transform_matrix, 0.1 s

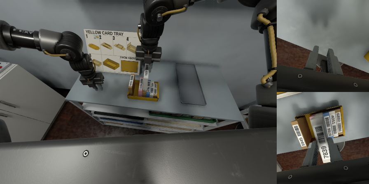R 484 -68 226, 0 0 -100, -17 -99 0, 24. L 462 231 97, 0 0 -100, 3 -100 0, 22. Base. Head -3 58. Camera 119 -4 585, 53 -3 -85, -5 -100 0
right matrix: 0.986 -0.167 -0.001 0.484 -0.167 -0.986 -0.002 -0.068 -0.001 0.002 -1.000 0.226; gripper: 0.024
left matrix: 1.000 0.026 -0.001 0.462 0.026 -1.000 -0.003 0.231 -0.001 0.003 -1.000 0.097; gripper: 0.022
base: 0.000 0.000 0.000
head: -0.052 1.014

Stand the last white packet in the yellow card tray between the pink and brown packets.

right matrix: 0.986 -0.168 0.002 0.485 -0.168 -0.986 0.000 -0.039 0.001 -0.001 -1.000 0.226; gripper: 0.018
left matrix: 1.000 0.026 -0.001 0.462 0.026 -1.000 -0.004 0.231 -0.001 0.004 -1.000 0.097
